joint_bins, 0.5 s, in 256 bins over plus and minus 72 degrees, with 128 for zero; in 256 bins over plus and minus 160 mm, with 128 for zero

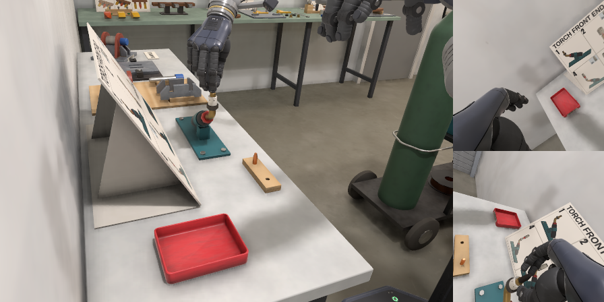R joints 59 84 -85 63 115 -64 -54, 589 -333 174, 5 7 -100, 64 76 9, 22, tips 15 28 124, 24 65 125, 6 66 125, -10 41 66, -22 39 60. L joints -44 74 23 89 -45 -116 -6, 520 31 360, 0 0 -100, -100 0 0, 96, tips 15 12 123, 21 -106 124, 4 -106 125, -13 -107 122, -28 -104 102. Torso joints 655. Base. Camera 812 355 421, -31 -81 -50, -94 33 5

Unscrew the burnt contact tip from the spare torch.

137 136 114 152 109 157 181 61 128 128 128 128 128 128 128 128 128 128 128 128 128 128 128 128 128 128 128 128 128 128 255 128 128 128 128 128 128 128 128 128 128 128 128 128 128 128 128 128 128 128
